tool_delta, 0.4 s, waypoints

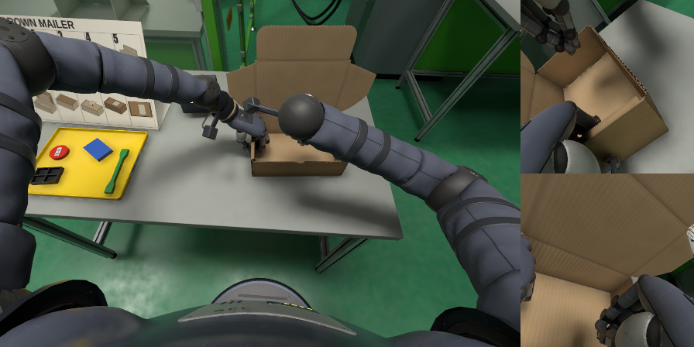R 108 459 382, 7 100 3, 42 -6 91, 0, tips 14 45 123, 20 53 126, 4 50 125, -13 51 121, -28 53 109. L -23 549 425, 0 100 0, -100 0 0, 5, tips 15 -40 122, 21 -60 125, 4 -60 124, -12 -61 122, -27 -60 109. Camera 1380, 0 85 53, 100 0 0

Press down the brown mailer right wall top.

R436550507503489507500t503514494i499491496m500497499r500500500l500500500 L500501503500500500495t501492497i499505498m500503499r500501500l500501500
